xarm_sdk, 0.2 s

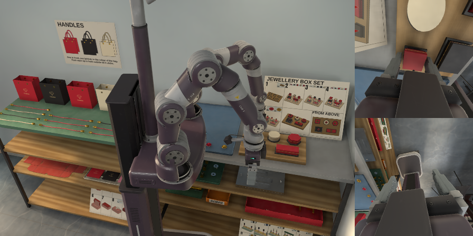R 330 -117 251, 0 0 -100, 0 -100 0, 94. L 381 398 48, 0 0 -100, -15 -99 0, 62. Base. Camera 245 -1033 1122, -15 81 -57, 99 15 -6
right.set_servo_cartesian([330.0, -117.3, 250.9, 179.9, 0.1, 0.0])
right.set_gripper_position(850)
left.set_servo_cartesian([381.3, 397.5, 47.8, 179.9, 0.1, -8.5])
left.set_gripper_position(559)
base.move(0.0, 0.0, 0.0)

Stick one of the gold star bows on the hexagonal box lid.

right.set_servo_cartesian([329.6, -117.5, 250.9, 180.0, 0.1, 0.0])
left.set_servo_cartesian([380.8, 397.3, 49.6, 180.0, 0.2, -8.4])
